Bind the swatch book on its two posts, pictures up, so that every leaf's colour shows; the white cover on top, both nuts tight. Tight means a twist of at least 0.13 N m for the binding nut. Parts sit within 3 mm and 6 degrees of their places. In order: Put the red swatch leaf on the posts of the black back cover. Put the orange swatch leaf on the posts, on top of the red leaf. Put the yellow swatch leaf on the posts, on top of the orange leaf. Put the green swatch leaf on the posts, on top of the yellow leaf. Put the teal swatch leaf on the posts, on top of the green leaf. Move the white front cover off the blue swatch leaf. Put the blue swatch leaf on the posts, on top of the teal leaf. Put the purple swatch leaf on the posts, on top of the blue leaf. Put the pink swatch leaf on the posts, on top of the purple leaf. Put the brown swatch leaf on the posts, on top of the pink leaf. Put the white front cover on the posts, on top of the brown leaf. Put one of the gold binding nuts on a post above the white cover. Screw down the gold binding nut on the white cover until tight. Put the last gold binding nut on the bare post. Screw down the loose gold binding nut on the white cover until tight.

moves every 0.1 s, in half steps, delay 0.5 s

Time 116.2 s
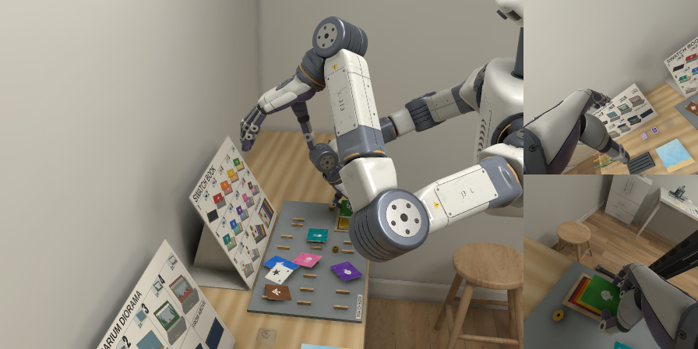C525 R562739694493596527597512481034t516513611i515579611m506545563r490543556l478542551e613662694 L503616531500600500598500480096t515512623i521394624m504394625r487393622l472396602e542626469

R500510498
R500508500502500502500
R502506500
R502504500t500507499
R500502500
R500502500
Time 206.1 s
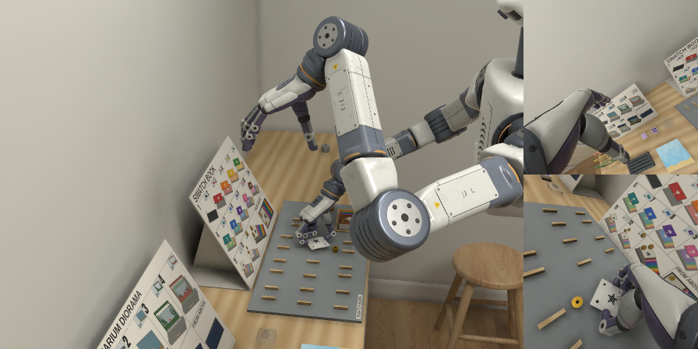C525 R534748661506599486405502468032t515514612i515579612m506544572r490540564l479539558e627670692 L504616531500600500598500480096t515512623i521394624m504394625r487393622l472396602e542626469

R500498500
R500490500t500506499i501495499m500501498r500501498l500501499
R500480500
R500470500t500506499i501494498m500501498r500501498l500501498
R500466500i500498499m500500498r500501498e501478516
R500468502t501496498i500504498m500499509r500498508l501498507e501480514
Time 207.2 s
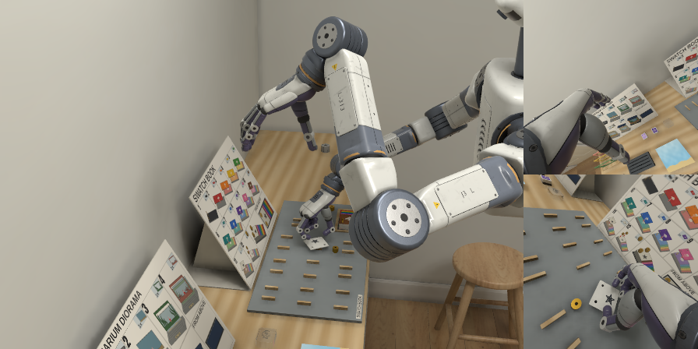C525 R534743661506599487405502468023t515521609i516573609m506545564r490542557l478541552e628666695 L503616531500600500598500480096t515512623i521394624m504394625r487393622l472396602e542626469

Rr500500501
hold
R500502498500500498500t499496504i499506507
R498512498501500494500t499495506
R496522496503500492500
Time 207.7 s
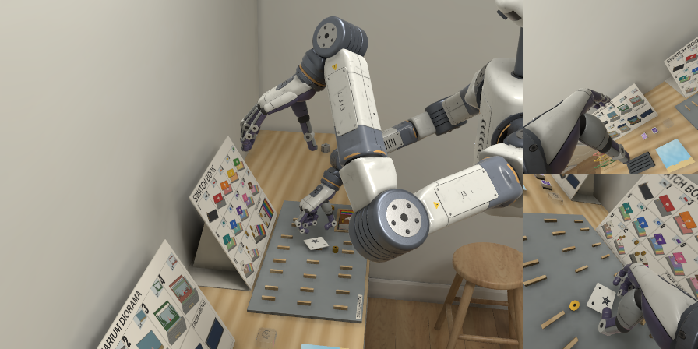C525 R534740662507599487405502468030t516516607i516578608m506544574r490540565l478539559e628665695 L503616531500600500598500480096t515512623i521394624m504394625r487393622l472396602e542626469

R494530495503500490500
R494532495503500490500t500499502
R496530498503500492500
R500526500
R500518500
R502512502
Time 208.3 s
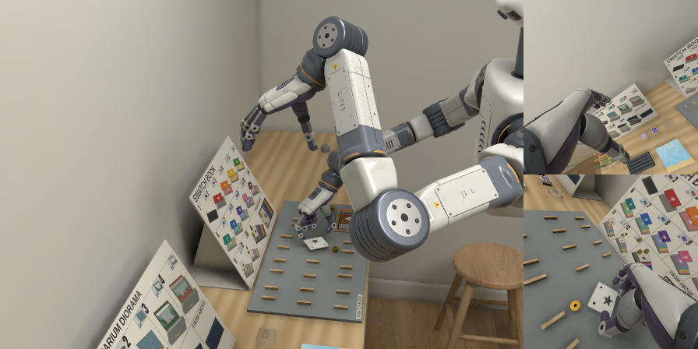C525 R534743661511599488405507468038t515511613i515584615m506544574r490540566l478539559e625667694 L503616531500600500598500480096t515512623i521394624m504394625r487393622l472396602e542626469

hold
hold
hold
Rt501505493i501495493
hold
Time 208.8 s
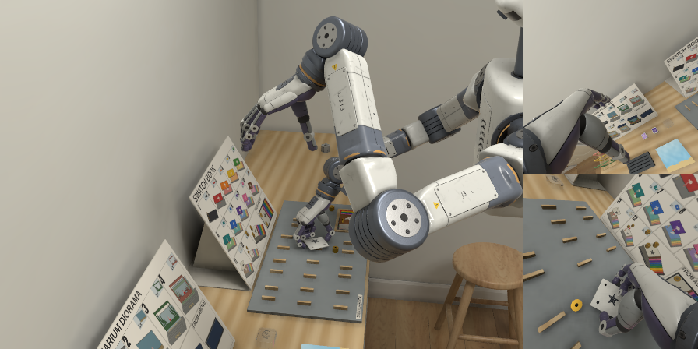C525 R533749661515598489406510469038t515510614i515583615m506544574r490540566l478539559e623670691 L503616531500600500598500480096t515512623i521394624m504394625r487393622l472396602e542626469

Rt500504495i500496496
Rt499502499i499498500
Rt500505499i501495499m500500497r500500497l501500498
Rt500500499i500501500m500500501r500500501l500500501
Rt500502500i500499500m499500500r499500500l501500500
Rt500503500i500498500m500500498r500501499l500500499
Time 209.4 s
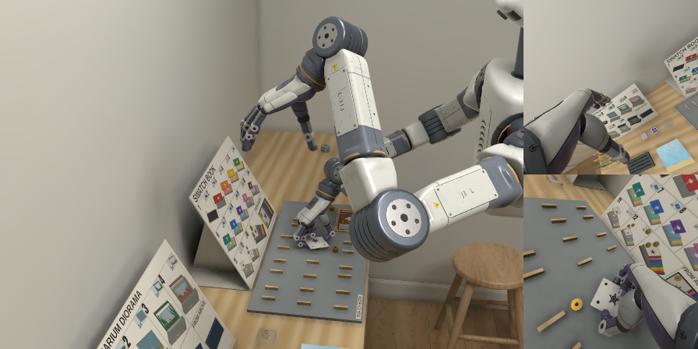C525 R533749661515598489406510468031t516515608i516579608m506544574r490540566l478539559e623670691 L503616531500600500598500480096t515512623i521394624m504394625r487393622l472396602e542626469

Rt501505498i501495497r500500497l501500497
Rt501506498i501494497m501500497r500500497
Rt501504498i501497498m500500497r500500497l501500498
Ri500497500m500500497r500500497l500500498
Ri500499500m500500497l500500498
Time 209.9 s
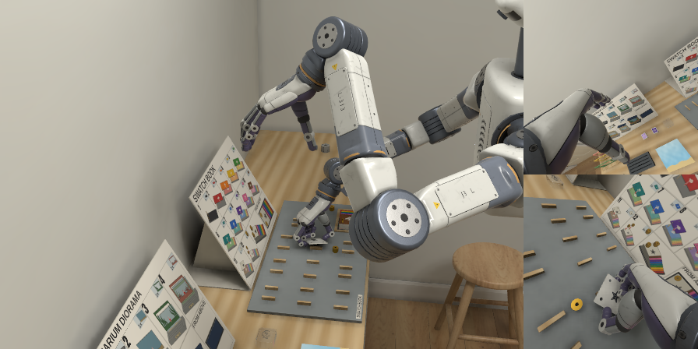C525 R533749661515598489406510469028t516517608i516577609m506544574r490540565l479539559e623670691 L503616531500600500598500480096t515512623i521394624m504394625r487393622l472396602e542626469

Rt501501500r500500498
R500498498t500499501i500502501m500500501r500501500l501500500
R500496498498502504500t499496501i499504501m500500502r500500503l500500502
R500494500497502508500t498489510i499510509l499501504
R502492504497500512500t499493506i499505502m500500506r500499503l500501504
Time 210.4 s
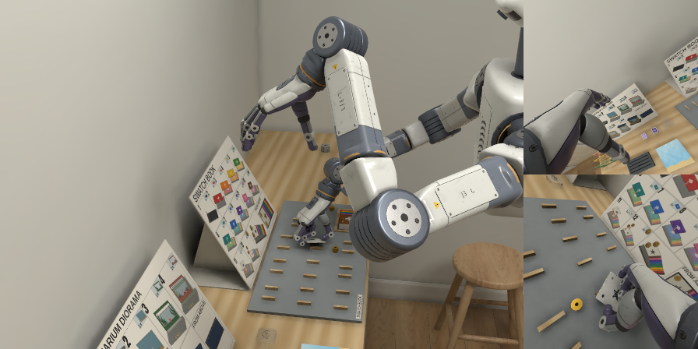C525 R533749661515598489406510469022t517521606i517573607m506544568r490540561l479539555e623670691 L503616531500600500598500480096t515512623i521394624m504394625r487393622l472396602e542626469

R500490504497500512500t499492508i499510512r500500502l500500503
R500492504497500512500t500494506i500505507r500500502
R500496500497500508500t500489510i500510511
R500498500t501491508r500500502
Ri500507504
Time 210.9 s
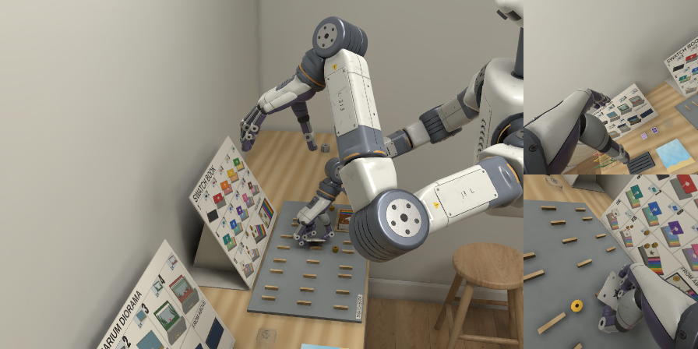C525 R533748660511599487405507469032t516515612i516580613m506544569r490540563l478540557e625669692 L503616531500600500598500480096t515512623i521394624m504394625r487393622l472396602e542626469

Rt500497501i500503501
hold
hold
Rt499499500
hold
